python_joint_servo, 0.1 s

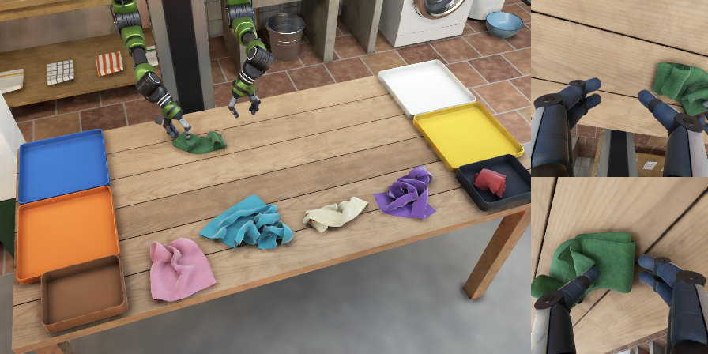R joints -3 -9 91 44 -45 120, 485 -129 34, 17 14 -98, -74 -64 -22, 50, tips 0 -34 146, 12 33 147, -12 33 147. L joints -3 11 88 39 -90 103, 544 125 132, 1 0 -100, 12 -99 0, 47, tips 0 33 146, 12 -32 147, -12 -31 147. Torso joints 756. Base. Camera 1978 -249 1393, -64 20 -74, 31 95 0
right.servo_j([-0.047, -0.154, 1.584, 0.768, -0.785, 2.098])
right.gripper.move(0.050)
right.move_thumb(0.000, -0.034, 0.146)
right.move_index(0.012, 0.033, 0.147)
right.move_middle(-0.012, 0.033, 0.147)
left.servo_j([-0.057, 0.194, 1.540, 0.686, -1.578, 1.806])
left.gripper.move(0.047)
left.move_thumb(0.000, 0.033, 0.146)
left.move_index(0.012, -0.032, 0.147)
left.move_middle(-0.012, -0.031, 0.147)
torso.move(0.756)
base.move(0.000, 0.000, 0.000)

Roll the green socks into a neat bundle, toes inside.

right.servo_j([-0.061, -0.139, 1.547, 0.752, -0.763, 2.111])
right.move_thumb(0.000, -0.035, 0.145)
right.move_index(0.012, 0.033, 0.146)
right.move_middle(-0.012, 0.034, 0.146)
left.gripper.move(0.048)
left.move_thumb(0.000, 0.033, 0.145)
